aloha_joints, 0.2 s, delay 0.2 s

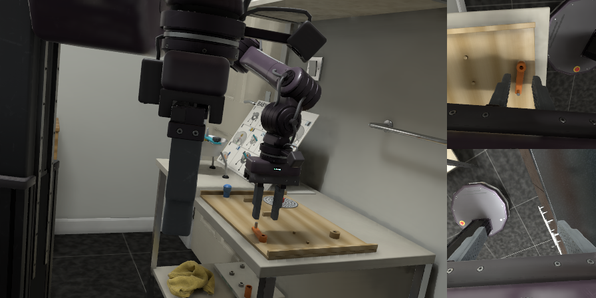R joints 30 129 -57 144 -52 5 117, 212 -404 249, 0 0 -100, 0 -100 0, 110. L joints 60 33 -91 99 -76 -27 -105, 382 103 70, 0 0 -100, -98 -22 0, 32. Torso joints 830. Base. Camera 222 -759 360, 6 98 -18, 99 -3 13
[1.042, 0.576, -1.583, 1.725, -1.324, -0.479, -1.834, 0.29, 0.522, 2.255, -1.002, 2.510, -0.901, 0.083, 2.043, 1.00, 0.830, 0.000, 0.000, 0.000]

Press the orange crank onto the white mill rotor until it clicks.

[1.082, 0.547, -1.637, 1.707, -1.290, -0.458, -1.829, 0.29, 0.522, 2.255, -1.001, 2.511, -0.902, 0.084, 2.044, 1.00, 0.829, 0.000, 0.000, 0.000]
